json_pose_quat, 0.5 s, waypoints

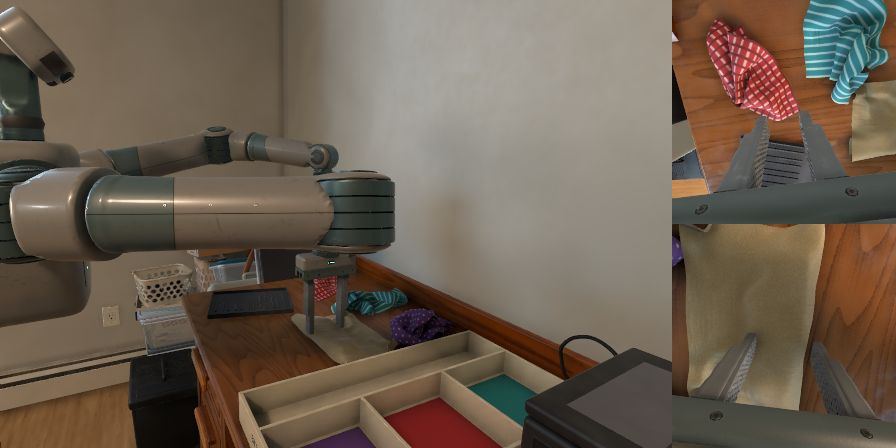R 574 -167 39, 0 0 -100, -100 6 0, 65. L 700 70 152, 0 0 -100, -1 -100 0, 36. Base. Camera 158 -876 423, 52 84 -18, 85 -52 2
{"right": {"position": [0.574, -0.167, 0.039], "rotation": [0.001, 0.685, -0.729, -0.002], "gripper": 0.065}, "left": {"position": [0.700, 0.070, 0.152], "rotation": [0.001, 1.000, -0.003, 0.001], "gripper": 0.036}, "base": [0.000, 0.000, 0.000]}

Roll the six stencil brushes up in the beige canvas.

{"right": {"position": [0.574, -0.167, 0.025]}, "left": {"position": [0.700, 0.071, 0.151]}}
